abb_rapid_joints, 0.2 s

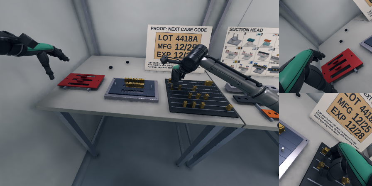R joints 78 48 -59 99 47 -81 52, 623 -215 39, 0 0 -100, 99 -14 0, 15, tips 15 25 124, 15 68 125, 7 43 74, -10 40 66, -22 39 59. L joints 86 73 -58 103 71 -59 22, 612 331 151, 24 -4 -97, -96 15 -24, 96, tips 15 12 123, 21 -106 124, 4 -106 125, -13 -107 122, -28 -104 102. Torso joints 180. Base. Camera 180 -4 373, 74 -4 -67, -5 -100 1
T_ROB_R: MoveAbsJ [77.9,48.0,-59.5,99.1,46.5,-81.1,52.0], vmax, fine, tool0;
T_ROB_R: g_MoveTo 15.4;
T_ROB_R: Set_thumb [14.9,25.3,124.1];
T_ROB_R: Set_index [15.4,68.3,125.1];
T_ROB_R: Set_middle [6.6,43.1,74.1];
T_ROB_R: Set_ring [-10.1,40.5,66.4];
T_ROB_R: Set_little [-21.6,38.7,59.4];
T_ROB_L: MoveAbsJ [85.6,72.9,-57.7,102.8,71.5,-59.4,21.9], vmax, fine, tool0;
T_ROB_L: g_MoveTo 96.0;
T_ROB_L: Set_thumb [15.1,12.0,123.1];
T_ROB_L: Set_index [21.1,-105.7,124.2];
T_ROB_L: Set_middle [4.0,-106.2,125.3];
T_ROB_L: Set_ring [-12.5,-106.9,121.5];
T_ROB_L: Set_little [-28.1,-104.4,102.2];
Set_torso [180.1];
Set_base [0.0,0.0,0.0];

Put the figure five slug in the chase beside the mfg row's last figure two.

T_ROB_R: MoveAbsJ [77.0,48.1,-59.7,99.1,45.9,-80.1,52.2], vmax, fine, tool0;
T_ROB_R: g_MoveTo 15.1;
T_ROB_R: Set_thumb [14.9,25.8,124.2];
T_ROB_R: Set_index [15.5,67.4,125.0];
T_ROB_R: Set_middle [6.5,43.3,73.7];
T_ROB_R: Set_ring [-10.1,40.5,66.3];
T_ROB_R: Set_little [-21.3,38.6,59.4];
